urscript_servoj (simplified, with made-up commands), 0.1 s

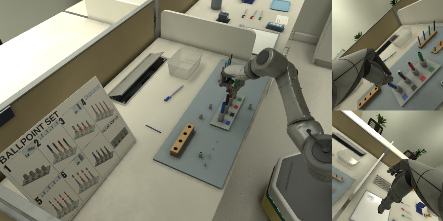R joints 64 76 -30 103 -105 89 -143, 605 -318 417, 0 0 -100, 100 0 0, 104, tips 9 -10 133, 25 112 135, 7 113 135, -11 113 131. L joints 26 61 -38 133 31 -72 52, 566 251 163, 9 -2 -100, -96 25 -9, 0, tips 17 -38 135, 18 -56 136, 7 -47 76, -10 -44 67. Torso joints 711. Base. Camera 395 1125 865, 33 -65 -69, -89 -46 1
right: servoj([1.1117, 1.3281, -0.5215, 1.7932, -1.8359, 1.5544, -2.4930])
right: rq_move(0)
right: set_thumb([0.009, -0.010, 0.133])
right: set_index([0.025, 0.112, 0.135])
right: set_middle([0.007, 0.113, 0.135])
right: set_ring([-0.011, 0.113, 0.131])
left: servoj([0.4462, 1.0573, -0.6686, 2.3278, 0.5482, -1.2527, 0.9030])
left: rq_move(255)
left: set_thumb([0.017, -0.038, 0.135])
left: set_index([0.018, -0.056, 0.136])
left: set_middle([0.007, -0.047, 0.076])
left: set_ring([-0.010, -0.044, 0.067])
set_torso([0.711])
set_base([0.000, 0.000, 0.0000])

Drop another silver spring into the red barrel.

right: servoj([1.1106, 1.3290, -0.5202, 1.7943, -1.8346, 1.5533, -2.4923])
left: servoj([0.5322, 0.9300, -0.7501, 2.3158, 0.4802, -1.3634, 0.9479])
left: set_thumb([0.017, -0.043, 0.134])
left: set_index([0.018, -0.056, 0.135])
left: set_ring([-0.011, -0.044, 0.068])
set_base([0.000, 0.000, 0.0001])
